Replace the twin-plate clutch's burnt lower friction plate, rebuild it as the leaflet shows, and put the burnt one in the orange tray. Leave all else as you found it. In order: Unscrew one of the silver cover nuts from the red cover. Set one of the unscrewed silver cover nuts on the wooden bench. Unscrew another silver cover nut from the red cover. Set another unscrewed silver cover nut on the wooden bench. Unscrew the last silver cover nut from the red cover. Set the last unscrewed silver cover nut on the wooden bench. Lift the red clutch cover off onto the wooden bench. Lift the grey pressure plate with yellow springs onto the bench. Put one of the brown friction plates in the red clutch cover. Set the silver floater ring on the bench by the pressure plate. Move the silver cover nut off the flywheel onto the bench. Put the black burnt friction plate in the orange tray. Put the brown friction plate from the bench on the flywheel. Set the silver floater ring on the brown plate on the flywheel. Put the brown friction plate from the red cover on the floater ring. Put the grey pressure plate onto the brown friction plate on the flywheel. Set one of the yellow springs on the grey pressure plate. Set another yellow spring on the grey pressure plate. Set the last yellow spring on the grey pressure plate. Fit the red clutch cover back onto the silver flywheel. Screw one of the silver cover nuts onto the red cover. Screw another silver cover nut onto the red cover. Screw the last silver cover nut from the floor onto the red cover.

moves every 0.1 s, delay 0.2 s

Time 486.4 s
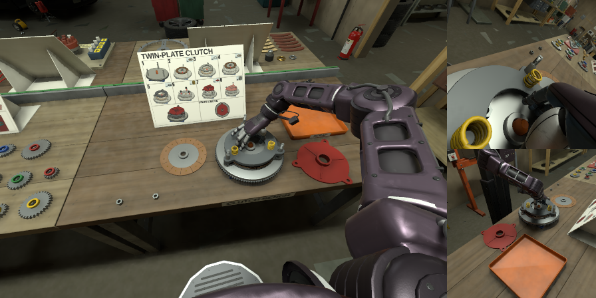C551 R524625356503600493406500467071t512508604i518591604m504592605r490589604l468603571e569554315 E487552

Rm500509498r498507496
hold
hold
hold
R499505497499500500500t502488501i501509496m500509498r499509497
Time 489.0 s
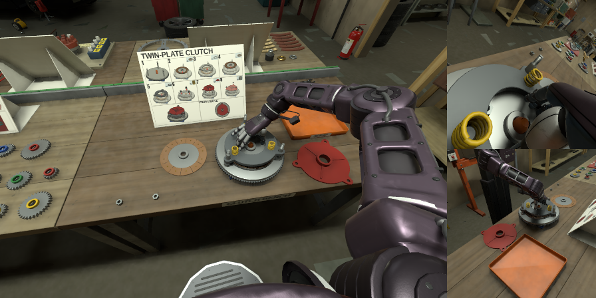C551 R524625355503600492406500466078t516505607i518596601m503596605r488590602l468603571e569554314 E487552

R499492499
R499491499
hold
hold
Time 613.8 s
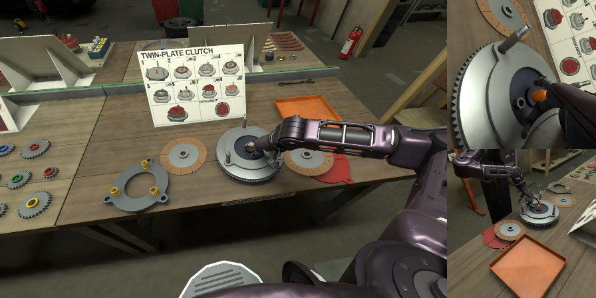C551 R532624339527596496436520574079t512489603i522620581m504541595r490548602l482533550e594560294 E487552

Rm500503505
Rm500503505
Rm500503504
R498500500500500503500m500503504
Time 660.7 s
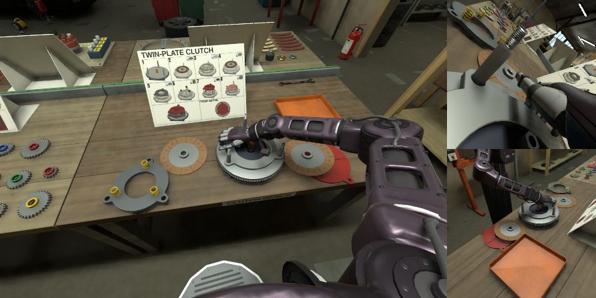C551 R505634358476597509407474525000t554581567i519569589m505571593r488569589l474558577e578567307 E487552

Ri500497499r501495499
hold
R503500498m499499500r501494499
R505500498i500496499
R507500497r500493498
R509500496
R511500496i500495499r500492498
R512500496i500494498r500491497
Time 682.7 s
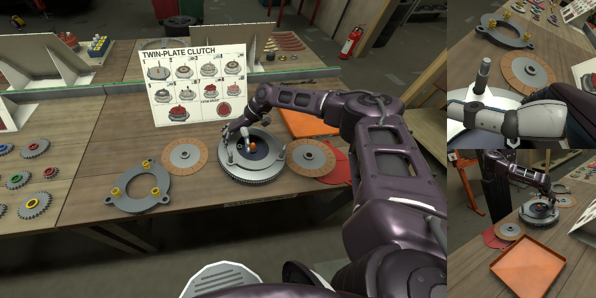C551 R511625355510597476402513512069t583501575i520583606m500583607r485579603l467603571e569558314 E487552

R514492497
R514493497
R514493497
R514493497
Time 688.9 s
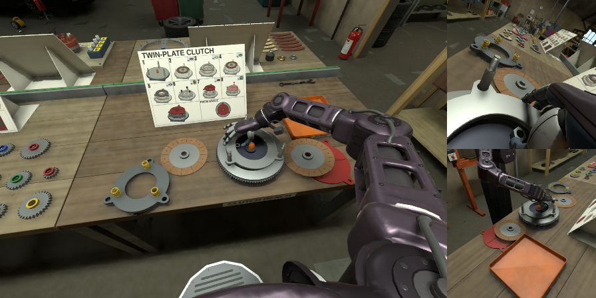C551 R512627356481596480402484512053t510525600i520591604m498590606r483586602l467603571e575567309 E487552

Rt512489503
Rt509489502
Rt501489501
Rt491491500
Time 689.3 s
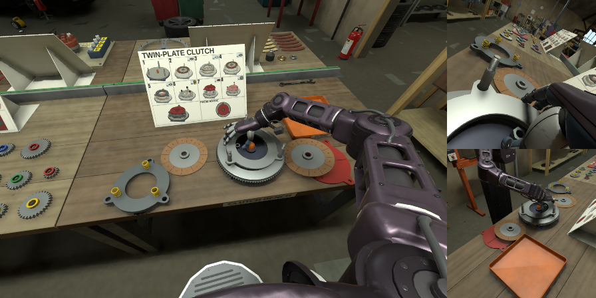C551 R512627356482596480402484512058t521521604i521591604m498591606r483586601l467603571e575567309 E487552

Rt488492499
hold
Rm506494499r507494501
Rm506490500r507487501
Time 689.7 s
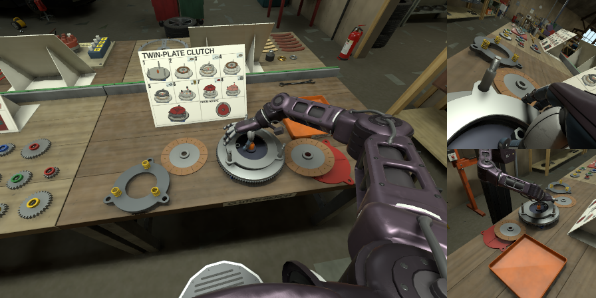C551 R512626356481596480402484513059t519519604i520591604m497591606r482587601l467603571e575567310 E487552

hold
Rm503489501
Rm503490501
Rm503490500
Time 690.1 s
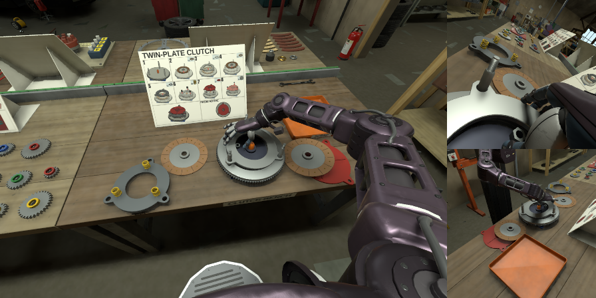C551 R512626356481596480402483513060t514518603i521590604m502591605r486586601l467603571e575567309 E487552

Rm503490500
Rm503490500
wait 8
Rt501511501
Rt503517500
Rt504517499
Rt499504500m501490501
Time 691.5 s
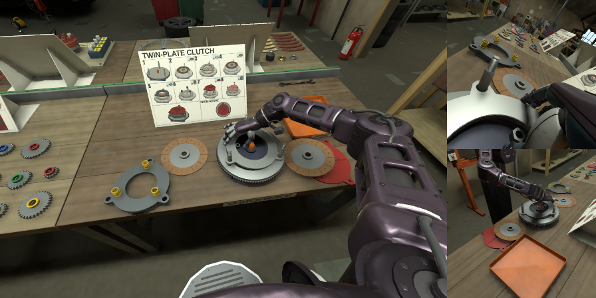C551 R512626356481596480402483513057t513522604i521590604m505591604r486587601l467603571e575567309 E487552

Rt496494500
Rt495492501
hold
Rt498497500
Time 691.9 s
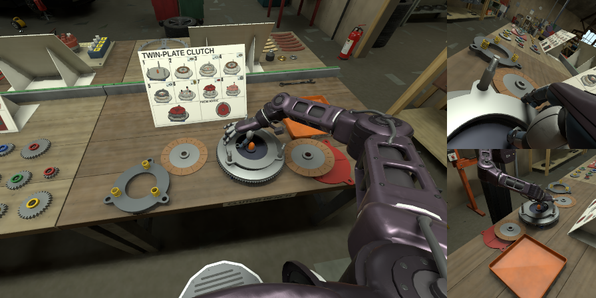C551 R512626356481596480402483512050t513529604i521591604m505591604r486587601l467603571e575567309 E487552

hold
hold
Rt500503500
hold
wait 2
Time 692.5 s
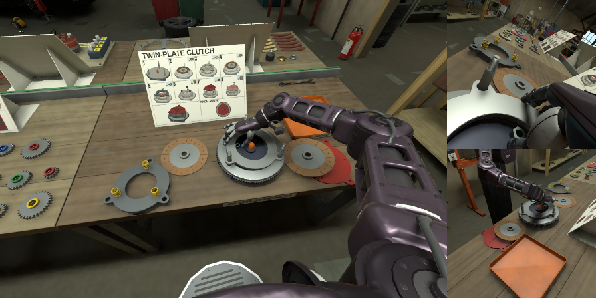C551 R512626356481596480402483512053t510525604i521591604m505591604r486587601l467603571e575567309 E487552

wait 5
R509500498501501502500
R510501498501501503500
R510501498501501504500
R511501498501500505500
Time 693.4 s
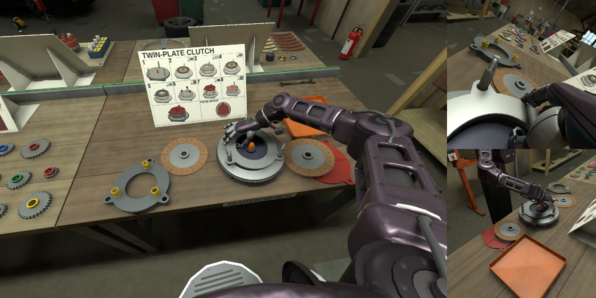C551 R512627356479596480403481513051t511528604i521591604m505592604r486587601l467603571e575568309 E487552

R511502497501500505500
R511501497501501505500
hold
R511500497
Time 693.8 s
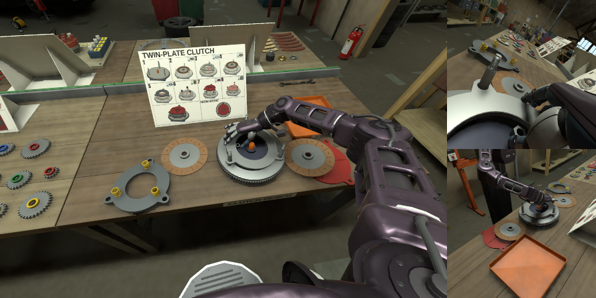C551 R512627356474595481404476512051t511528604i521592603m505592604r486588601l467603571e576569308 E487552

hold
hold
R510500497500500502500
R510501497501500503500
R510501498501501504500
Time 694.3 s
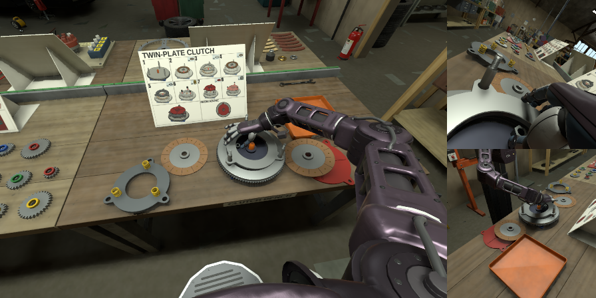C551 R512627356472594481404474512052t511528604i521592603m505593604r486588601l467603571e576570307 E487552

R510501498501501504500
Rt501499500
Rt502498500
Rt504496501
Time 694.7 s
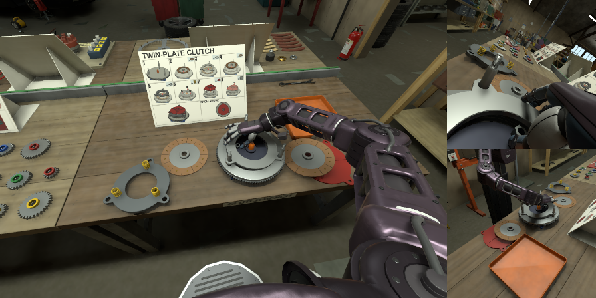C551 R512628356468593482405470512051t511529604i521592603m505593604r486588601l467603571e576572307 E487552

Rt505494501
Rt505493501
R511500497t505501501
Rt505503501
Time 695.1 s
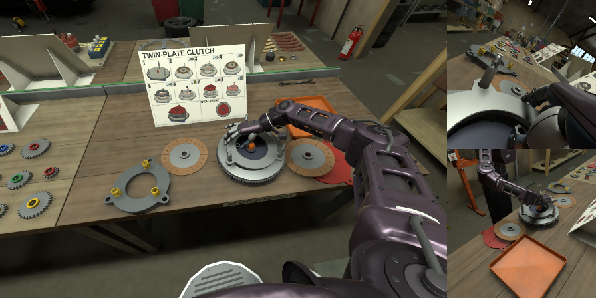C551 R512628356468593482405470512051t513528604i521592603m505592604r486587601l467603571e576572307 E487552

Rt502504501
hold
hold
hold
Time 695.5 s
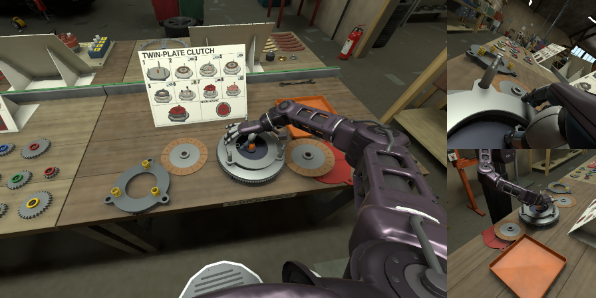C551 R512628356468593482405470512049t518531605i521592603m505592604r486588601l467603571e576572307 E487552

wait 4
R511499497500501499500
R511499497500501498500
R512498497500501497500
R512498497500500496500
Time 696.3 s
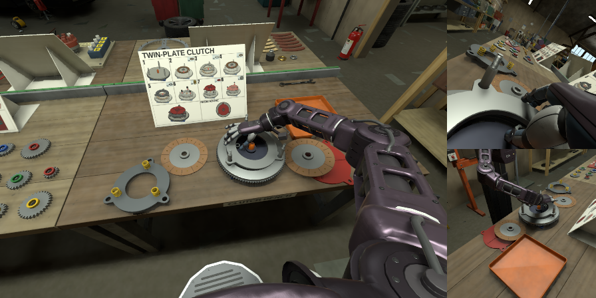C551 R512628356469593482405471512048t517532605i521592603m505593604r486588601l467603571e576572307 E487552

R511498497500500496500
R511498497500501496500
hold
hold
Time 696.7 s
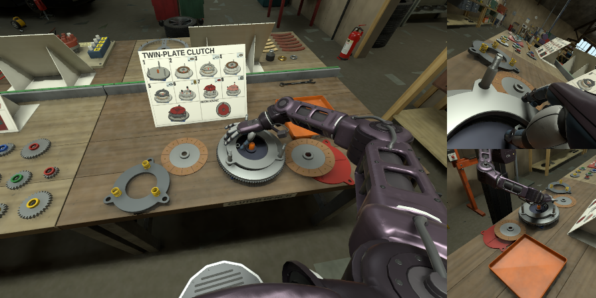C551 R513627356475595481404476512049t517532605i521593603m505593604r486589601l467603571e576570308 E487552

hold
Rt499509497
Rt498509496
Rt497508497
Rt498503498
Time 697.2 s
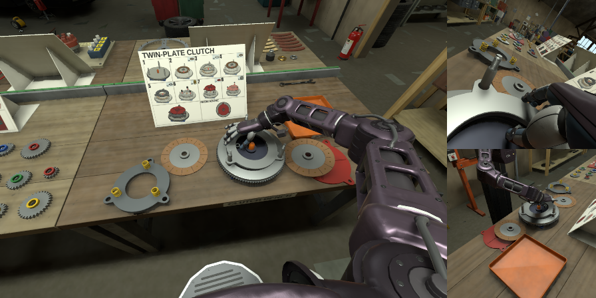C551 R513627356476595481403478512045t517536604i521593603m505594604r486589601l467603571e576569308 E487552

hold
hold
hold
hold
